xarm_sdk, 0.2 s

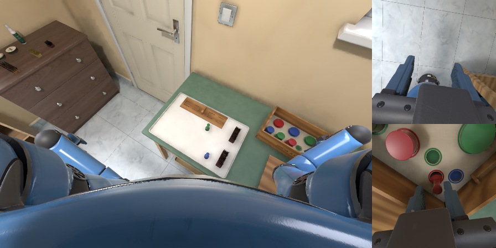R 326 -646 87, 0 -1 -100, 24 -97 1, 34. L 299 559 117, 16 25 -95, 84 -54 0, 66. Base. Camera 93 2 817, 46 1 -89, 3 -100 0
right.set_servo_cartesian([326.5, -645.9, 87.0, 179.5, 0.3, 14.2])
right.set_gripper_position(309)
left.set_servo_cartesian([298.6, 558.9, 116.6, -179.8, -17.3, 57.0])
left.set_gripper_position(594)
base.move(0.0, 0.0, 0.0)

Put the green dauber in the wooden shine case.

right.set_servo_cartesian([348.8, -610.7, 112.3, 180.1, 0.2, 14.1])
right.set_gripper_position(337)
left.set_servo_cartesian([298.7, 559.1, 116.5, -179.8, -17.3, 57.0])
